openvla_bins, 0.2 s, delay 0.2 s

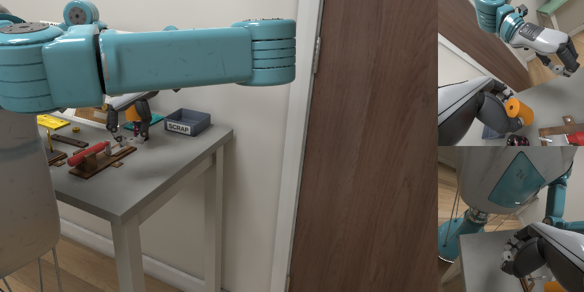R -192 -16 842, -2 89 45, -99 3 -10, 19, tips 15 29 124, 24 63 125, 6 64 125. L -215 -119 957, 0 90 44, -100 -3 7, 35, tips 15 -23 124, 24 -73 125, 6 -72 125. Base. Camera 1277, 1 -89 -45

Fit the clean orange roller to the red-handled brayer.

128 128 128 128 128 128 10 128 128 128 128 128 128 128 128 128 117 127 130 128 120 125 53 128 128 128 128 128 128 128 128 128 128 128 128
